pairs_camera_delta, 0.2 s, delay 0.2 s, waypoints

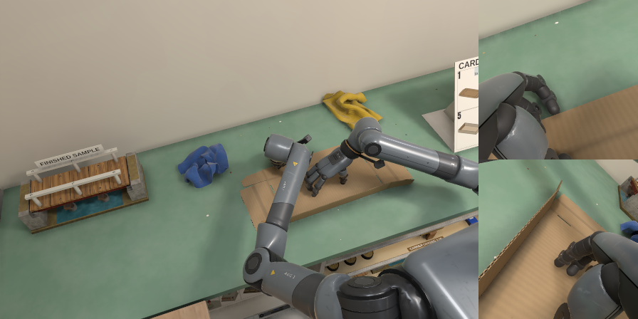R 282 83 1215, 4 62 78, -95 27 -17, 89, tips 17 -7 124, 28 99 125, 6 99 124, -17 99 121. L 169 27 1286, 44 63 64, 38 51 -77, 30, tips 17 -15 108, 27 -78 109, 6 -44 75, -13 -40 66. Camera 1027, -7 -63 -77

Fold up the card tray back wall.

R: position x=+3 y=+10 z=+17 rotation rx=-0.8 ry=+0.5 rz=-0.4 grip=-14 thumb thumb_x=+0 thumb_y=+15 thumb_z=+2 index index_x=+0 index_y=+0 index_z=+0 middle middle_x=+0 middle_y=-6 middle_z=+1 ring ring_x=+0 ring_y=+0 ring_z=+0 | L: position x=+1 y=+6 z=+3 rotation rx=-0.8 ry=+0.3 rz=-0.1 grip=-2 thumb thumb_x=+0 thumb_y=+1 thumb_z=+1 index index_x=-1 index_y=+5 index_z=+1 middle middle_x=+0 middle_y=+1 middle_z=+1 ring ring_x=+0 ring_y=+0 ring_z=-1
